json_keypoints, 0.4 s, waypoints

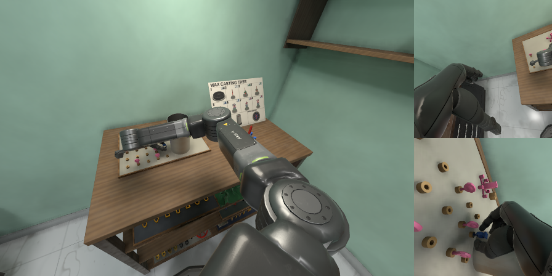R 572 -327 38, -23 -53 -82, 87 -48 7, 10, tips 15 29 124, 16 64 126, 6 44 74, -10 40 66, -22 39 59. L 367 50 510, 0 1 -100, -100 0 0, 96, tips 15 12 123, 21 -106 124, 4 -106 125, -13 -107 122, -28 -104 102. Head -49 37. Camera 97 -67 530, 47 -60 -64, -75 -66 6
{"right": {"points": [599.7, -263.7, 136.4, 559.3, -319.8, 37.2, 585.1, -334.1, 39.2], "thumb": [14.6, 29.0, 124.4], "index": [15.5, 63.6, 125.7], "middle": [6.0, 43.6, 74.5], "ring": [-10.0, 40.0, 66.2], "little": [-21.6, 38.8, 59.1]}, "left": {"points": [368.0, 49.6, 630.0, 309.5, 50.3, 510.3, 425.5, 50.2, 509.8], "thumb": [15.3, 12.0, 123.1], "index": [21.1, -105.7, 124.2], "middle": [4.0, -106.2, 125.3], "ring": [-12.5, -106.9, 121.5], "little": [-28.1, -104.4, 102.2]}, "head": [-0.854, 0.639]}

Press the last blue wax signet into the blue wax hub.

{"right": {"points": [599.5, -263.7, 136.5, 563.2, -321.9, 37.5, 581.1, -331.9, 38.9], "thumb": [14.6, 35.0, 124.4], "index": [15.5, 57.6, 125.7], "middle": [5.9, 43.5, 74.0], "ring": [-10.1, 40.3, 66.0], "little": [-21.3, 38.9, 59.2]}, "left": {"points": [367.9, 49.7, 630.1, 309.4, 50.4, 510.3, 425.4, 50.3, 509.9]}}
